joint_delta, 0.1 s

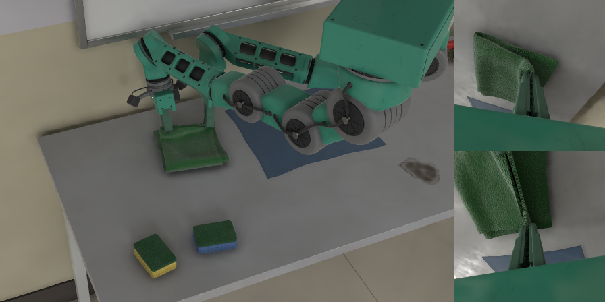R joints -16 -2 50 52 149 123 111, 484 -46 34, -5 20 -98, 70 -69 -18, 4. L joints -20 46 24 15 41 -118 -76, 565 29 41, -20 5 -98, 69 -71 -17, 2. Torso joints 267. Base. Camera -250 1357 1356, 32 -67 -66, -89 -46 3

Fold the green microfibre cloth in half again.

R508509484493513479502496 L496559418494474548478498
